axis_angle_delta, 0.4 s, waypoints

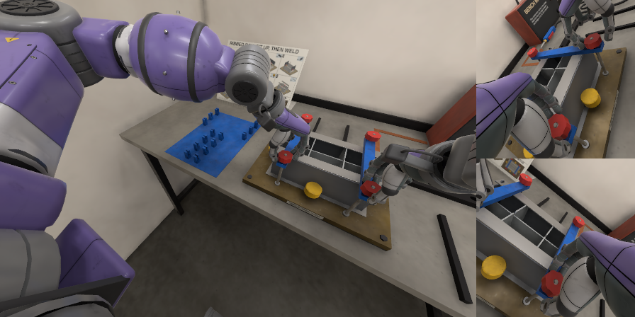R 488 -102 144, -1 0 -100, 100 7 -1, 42, tips 15 18 125, 24 75 126, 6 75 126, -10 40 64. L 488 93 145, 0 1 -100, -74 67 0, 42, tips 15 -18 124, 24 -75 126, 6 -75 125, -10 -41 64. Base. Camera 172 42 435, 60 36 -71, 52 -85 0

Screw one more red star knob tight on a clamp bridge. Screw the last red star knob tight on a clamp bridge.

right position: 0.1 -0.1 0.0; rotation: 0.02 -0.01 1.00 40.4; gripper: 4.1; thumb: 0.0 0.0 0.0; index: 0.0 0.0 0.0; ring: 0.0 0.0 0.1
left position: 0.1 -0.1 0.1; rotation: -0.01 -0.01 1.00 40.4; thumb: 0.0 0.0 0.0; index: 0.0 0.0 0.0; middle: 0.1 0.0 0.0; ring: 0.0 0.0 0.1
